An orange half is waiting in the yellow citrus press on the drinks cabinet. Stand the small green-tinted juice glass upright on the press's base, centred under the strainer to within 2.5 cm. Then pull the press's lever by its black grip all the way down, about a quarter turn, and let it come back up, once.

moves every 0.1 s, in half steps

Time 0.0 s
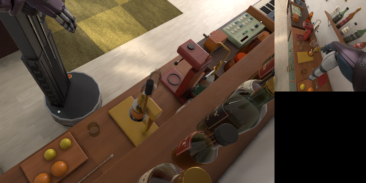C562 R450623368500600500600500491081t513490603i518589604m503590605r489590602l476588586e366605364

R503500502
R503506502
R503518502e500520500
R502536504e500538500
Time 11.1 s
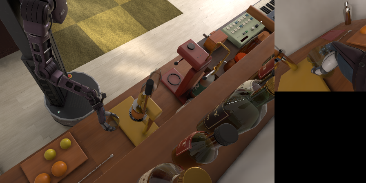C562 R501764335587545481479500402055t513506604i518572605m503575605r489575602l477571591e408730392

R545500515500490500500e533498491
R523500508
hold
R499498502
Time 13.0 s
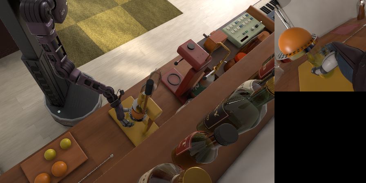C562 R526765343588545485483500401055t513506604i518572605m503575605r489575602l477571591e431729396

R539506514
R522510510
R508512506
hold
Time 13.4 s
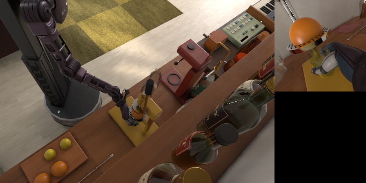C562 R531768345588545485483500402055t513506604i518572605m503575605r489575602l477571591e438727397

Rt499520498i499491500r501497500
hold
R499500502
hold
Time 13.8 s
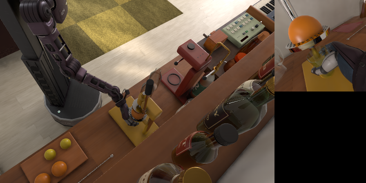C562 R531768345588545485483500401055t513506604i517572605m503575605r490575602l477571591e438727397

hold
Rt499510500i500495500m500497500r500498500l500499500
R499500502t501500500i500499500m500499500r500499500l500499500
R496500502t500498500i500502500m500502500r500502500l500502500
Rt500497500i500504500m500504500r500505500l500504500
Rt500490500i500511500m500511500r500511500l500512497
R496498502t500485498i500515499m500513500r500510500l500515494
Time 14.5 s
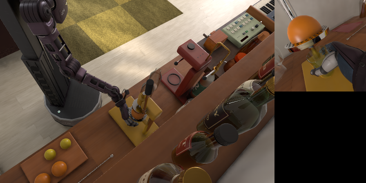C562 R531768345588545485483500401067t513500605i517578606m503580606r489581602l477577591e437728397

R479498506t500489499r500507500l500511495
R460496509r500505500
R439492512500498500500
R421486514497496501500
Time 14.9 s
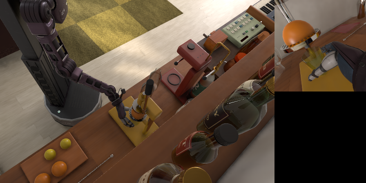C562 R524768346588546485483500401081t513489603i517590604m503589605r489590602l477588586e429730398

R405478516494488506500e382510486
R396468515490480508500e366496466
R406444507486476510500e368478441
R426418499486474510500e387458417
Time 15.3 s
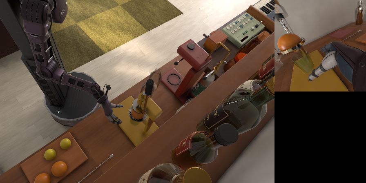C562 R505761348587549492494494400081t513489603i517590604m503590605r489590602l477588586e405730392

R460396488486472510500e418440392
R488386478488472511500e452424377
R510382471487472513500e482412372
R521384468487472513500e498400376
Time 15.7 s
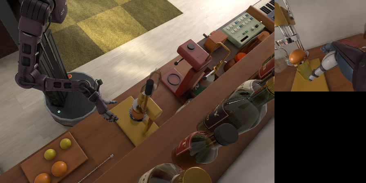C562 R500740344583556503513486402081t513489603i517590604m503590605r489590602l477588586e393716370

R525382466486472510500e509386381
R524384468486472510500
R524382468485472512500
R524382468487474513500
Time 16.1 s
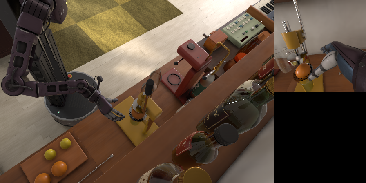C562 R504718338577563512533478408081t513489603i517590604m503590605r489590602l477588586e396693348

R524382468487474513500
R525384469488474511500
R527384470488474511500
R525382469488474511500
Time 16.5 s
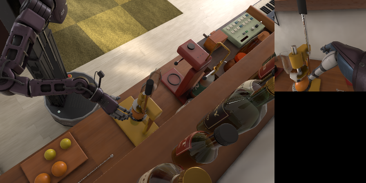C562 R509695331569570520550474418081t513489603i517590604m503590605r489590602l477588586e399670340

R525382469486474510500e531462489
R523382469486472510500
R523382469485472512500
R525384473487474513500
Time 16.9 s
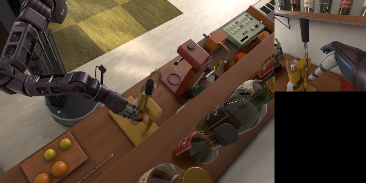C562 R513672325559577525567472431081t513489603i517590604m503590605r489590602l477588586e406662338

R535390490489476509500
R547406509490480508500
R553444535492488504500
R552478552
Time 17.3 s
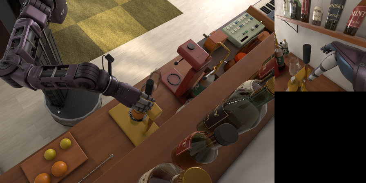C562 R521654325551582527577471443081t513489603i517590604m503590605r489590602l477588586e418647338

R542502552
R530506542
R517504526
hold
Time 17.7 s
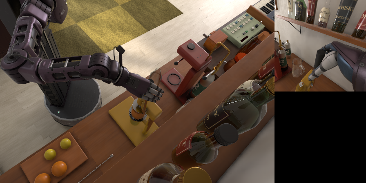C562 R528655333551582527577471443081t513489603i517590604m503590605r489590602l477588586e423643339

hold
hold
hold
R500500500500484500500
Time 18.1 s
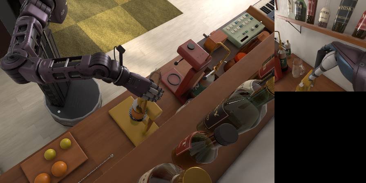C562 R528655333550582527577471444081t513489603i517590604m503590605r489590602l477588586e423643339

R499500497500472500500
R499498497500476500500
hold
R499498504
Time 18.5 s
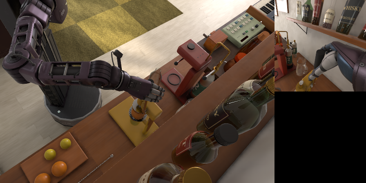C562 R528655333546582534584471454081t513489603i517590604m503590605r489590602l477588586e424643339

hold
hold
hold
Rt500507502i500495502m500494500r500494500l500496502
Rt500514502i500488502m500488500r500488500l500491504
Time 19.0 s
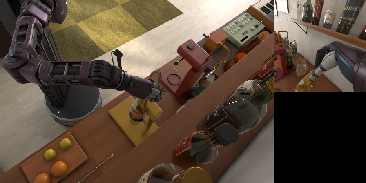C562 R528655333546582534584471454081t513490603i517588604m503588605r489588602l477587586e424643339

Ri500488501m500489500r500489500
Rt500508500i500490500m500489500r500489500l500492504
Ri500492499m500488500r500489500l500483503
Rt500503499i500490500m500488500r500489500l500483502
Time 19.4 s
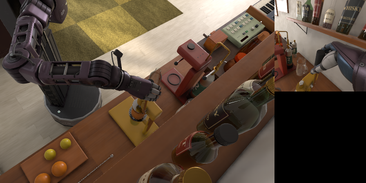C562 R528655333546582534584471454056t513504606i517573606m503573606r489573602l477573592e424643339

Rt500503499i500490500m500488500r500488500
Rt500508499i500488500m500488500r500488500l500491499
Rt500508500i500488500m500487500r500487500l500489500
Rt500510500i500487500m500488500r500488500l500495500
